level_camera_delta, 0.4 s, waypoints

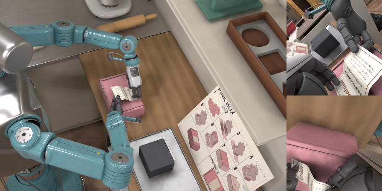R -38 1327 865, 6 0 100, -28 96 1, 0, tips 15 40 124, 22 50 125, 4 50 126. L 29 1347 923, 0 100 0, -38 0 92, 37, tips 15 -21 124, 21 -73 125, 4 -73 125. Base. Camera 2353, 5 83 56, 100 -6 0

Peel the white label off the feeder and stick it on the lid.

R502501500t501513495i498493497m501496498 L498508499500500500501t500501500i500500501m500500500 B500500500
